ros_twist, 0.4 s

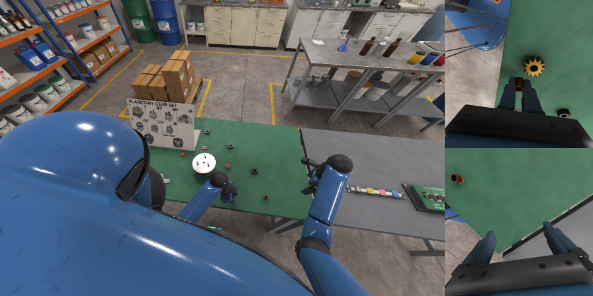R 561 -170 120, 6 6 -100, 100 -2 6, 94. L 324 122 43, 14 -25 -96, 87 49 0, 17. Base. Camera 92 39 818, 50 31 -81, 53 -85 0

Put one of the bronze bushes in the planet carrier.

right_twist: {linear: {x: 0.000, y: 0.000, z: 0.000}, angular: {x: 0.00, y: 0.00, z: 0.00}}
right_gripper: {position: 0.094}
left_twist: {linear: {x: 0.069, y: 0.145, z: 0.124}, angular: {x: 0.05, y: 0.06, z: 0.73}}
left_gripper: {position: 0.013}
cmd_vel: {linear: {x: 0.000, y: 0.000}, angular: {z: 0.000}}
